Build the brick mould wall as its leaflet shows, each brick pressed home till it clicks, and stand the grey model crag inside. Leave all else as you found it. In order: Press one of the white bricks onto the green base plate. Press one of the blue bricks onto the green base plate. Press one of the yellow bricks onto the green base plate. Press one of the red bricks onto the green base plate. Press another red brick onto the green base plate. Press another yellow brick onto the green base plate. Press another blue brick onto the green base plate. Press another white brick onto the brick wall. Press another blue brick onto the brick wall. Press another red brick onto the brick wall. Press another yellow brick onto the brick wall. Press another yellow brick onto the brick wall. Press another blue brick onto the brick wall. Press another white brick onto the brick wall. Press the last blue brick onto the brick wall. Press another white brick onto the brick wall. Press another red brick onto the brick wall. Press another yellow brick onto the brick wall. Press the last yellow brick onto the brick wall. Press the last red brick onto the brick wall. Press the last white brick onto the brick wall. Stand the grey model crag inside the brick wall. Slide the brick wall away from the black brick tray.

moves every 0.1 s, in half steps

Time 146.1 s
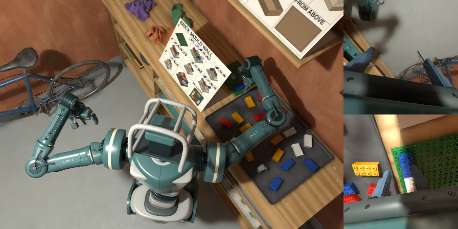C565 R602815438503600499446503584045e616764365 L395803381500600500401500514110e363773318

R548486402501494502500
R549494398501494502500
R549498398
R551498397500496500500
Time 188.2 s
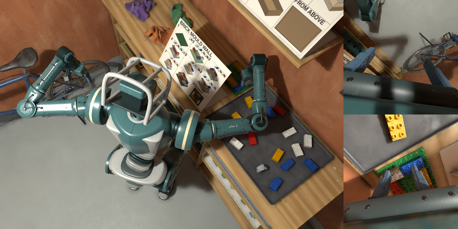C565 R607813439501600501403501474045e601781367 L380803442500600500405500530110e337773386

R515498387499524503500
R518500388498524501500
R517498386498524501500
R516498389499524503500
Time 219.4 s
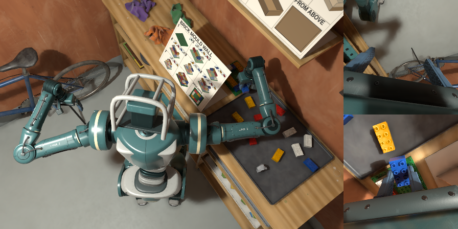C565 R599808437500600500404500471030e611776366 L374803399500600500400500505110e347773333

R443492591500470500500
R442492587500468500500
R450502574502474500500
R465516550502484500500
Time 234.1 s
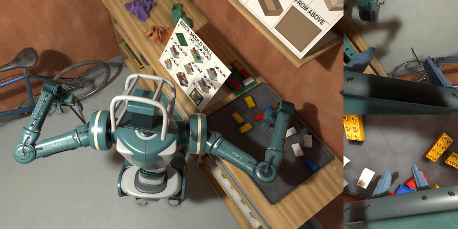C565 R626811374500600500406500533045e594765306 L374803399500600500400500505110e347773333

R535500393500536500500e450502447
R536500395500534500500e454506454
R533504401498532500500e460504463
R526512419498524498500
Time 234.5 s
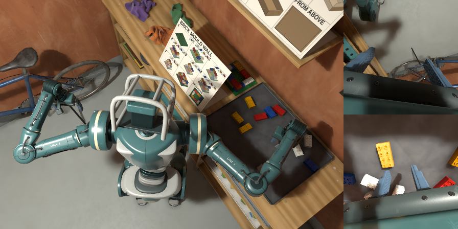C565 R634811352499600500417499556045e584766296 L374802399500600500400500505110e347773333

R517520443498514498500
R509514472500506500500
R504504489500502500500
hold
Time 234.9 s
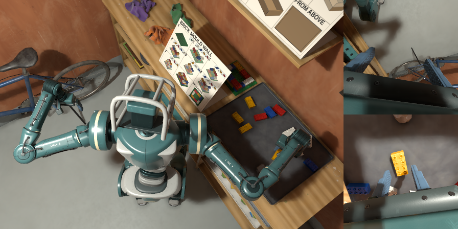C565 R636814344499600500421499561045e581766293 L374802399500600500400500505110e347773333

R500500500
R500504502
R500516500
R500530498
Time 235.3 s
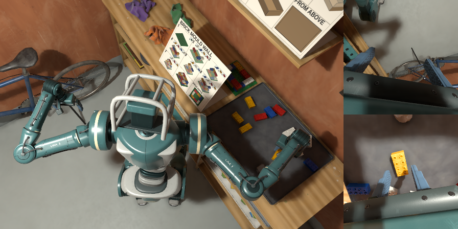C565 R636815344500600500421500561045e581767293 L374803399500600500400500505110e347773333

R500540498
R500542500
R500534500
R500522500
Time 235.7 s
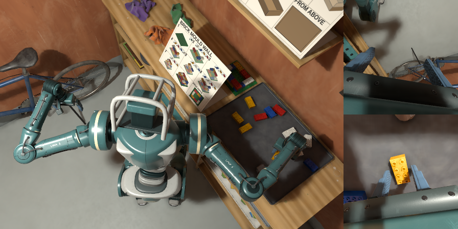C565 R636823344500600500421500561045e581769293 L374803399500600500400500505110e347773333

R500510500
hold
hold
R500500500500500500477
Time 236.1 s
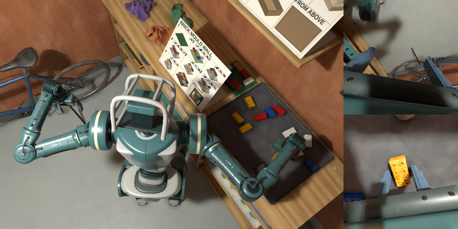C565 R636825344500600500421500561045e581770293 L374803399500600500400500505110e347773333

hold
hold
hold
hold
hold
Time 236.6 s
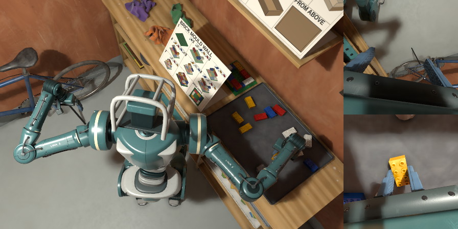C565 R636825344500600500421500561030e581770293 L374803399500600500400500505110e347773333

R500494500
R499468504
R495440513500502500500
R485442548500506500500e520482518
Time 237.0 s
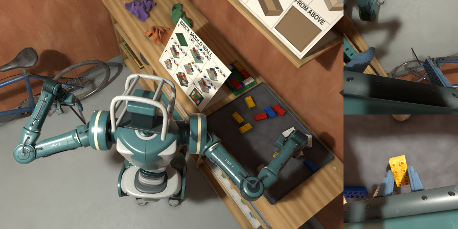C565 R635816346500600500422500562030e581767293 L374803399500600500400500505110e347773333

R476460582500508500500e535490530
R472480602500510502500
R469488606500510502500
R469492606500510502500
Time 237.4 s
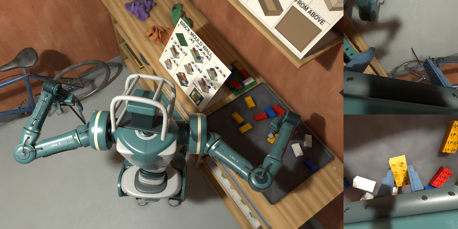C565 R629812367500600500426500568030e589765301 L374803399500600500400500505110e347773333

R469494606500510500500
R469494606500510500500e552506567
R469494606502510500500
R471492606502512502500
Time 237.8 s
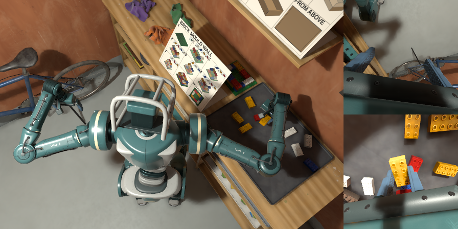C565 R623810390500600500432500573030e600765316 L374802399500600500400500505110e347773333

R470492604500512502500
R469494606500510500500
R471494606500510500500
R470494604500510500500
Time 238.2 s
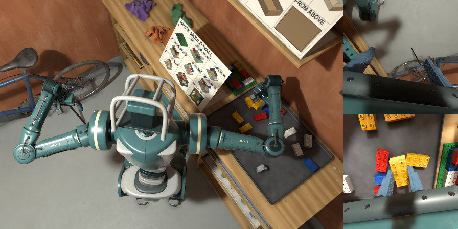C565 R616809412499600499438500578030e609768336 L374803399500600500400500505110e347773333

R469494606500510500500
R469494606502510500500
R470494604502510500500
R472496602502510500500
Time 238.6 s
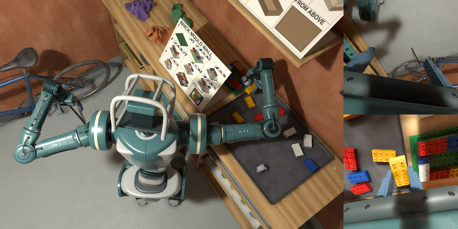C565 R610808432499600500443500582030e612775360 L374803399500600500400500505110e347773333

R474500593500510500500e488520600
R481510569
R487516546502504498500
R493516524
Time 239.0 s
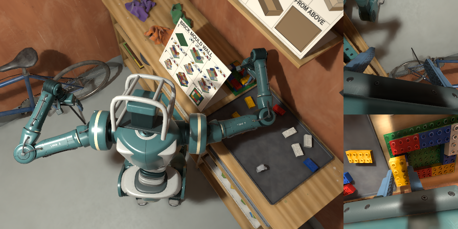C565 R606810448500600500448500586030e609779376 L374803399500600500400500505110e347773333

R498508511
hold
hold
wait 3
R500500498
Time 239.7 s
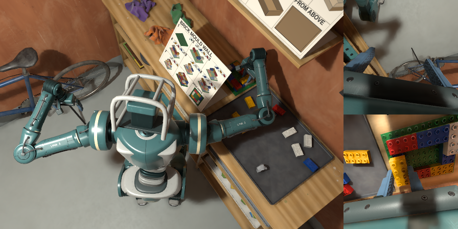C565 R605810448500600500448500585030e609779377 L374803399500600500400500505110e347773333

hold
hold
hold
R500512500
R500524500498500498500
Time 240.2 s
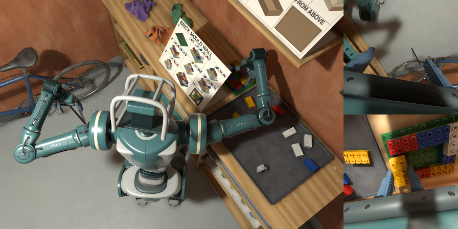C565 R605811448500600500448500585030e609779376 L374803399500600500400500505110e347773333

R500528498
R500526500
R500520500
R500516500
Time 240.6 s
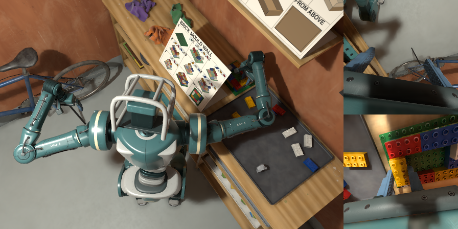C565 R605817448501600499448501585030e609780376 L374803399500600500400500505110e347773333

R500510500
R500508498
hold
R498506500
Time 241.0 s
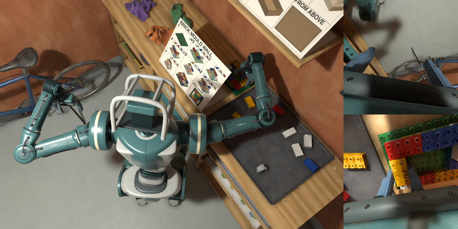C565 R605818448501600500448501586030e609780375 L374803399500600500400500505110e347773333

hold
hold
R498506500498498500500
R498506502
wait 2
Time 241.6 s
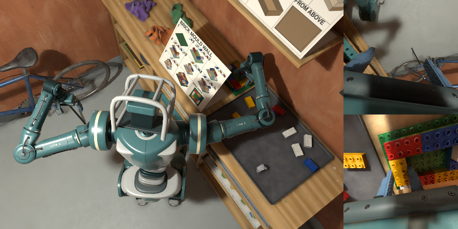C565 R605818448501600499448501585030e609781375 L374803399500600500400500505110e347773333

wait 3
R500504500500500500500
hold
hold
R500514500
R500524500
R500530500
R500536500
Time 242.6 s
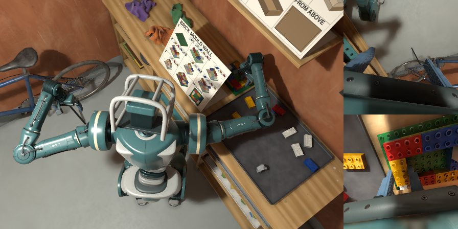C565 R605819448502600500448501585031e609781375 L373803398500600500400500505110e347773333

R500532500
R500528500
R500516500
R500504500
